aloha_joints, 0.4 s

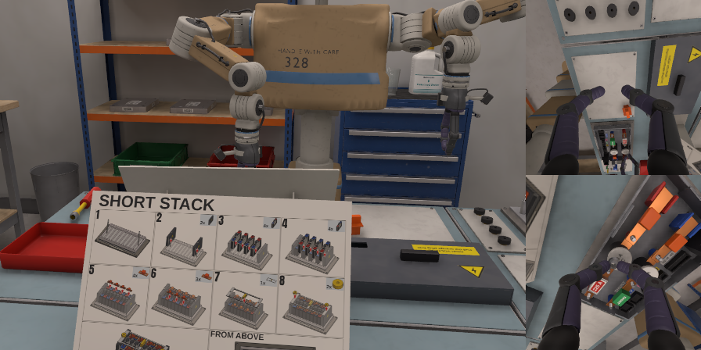R joints 90 13 -115 85 -66 2 -52, 404 -164 87, 0 -1 -100, -83 -56 0, 8, tips 0 -13 145, 0 12 146. L joints 119 49 -119 117 -75 13 -25, 347 332 226, 0 0 -100, 100 0 0, 24, tips 0 20 146, 0 -20 146. Torso joints 628. Base. Camera 1551 26 537, -94 -12 -32, -13 99 1
[2.073, 0.849, -2.082, 2.045, -1.312, 0.227, -0.433, 0.19, 0.000, 0.020, 0.146, 0.000, -0.020, 0.146, 1.578, 0.234, -2.001, 1.476, -1.149, 0.039, -0.913, 0.06, 0.000, -0.013, 0.145, 0.000, 0.012, 0.146, 0.628, 0.000, 0.000, 0.000]

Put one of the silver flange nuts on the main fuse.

[2.073, 0.848, -2.081, 2.045, -1.312, 0.227, -0.432, 0.19, 0.000, 0.020, 0.146, 0.000, -0.021, 0.146, 1.533, -0.096, -1.957, 1.240, -1.190, 0.076, -0.816, 0.00, 0.000, -0.005, 0.143, 0.000, 0.000, 0.141, 0.628, 0.000, 0.000, 0.000]
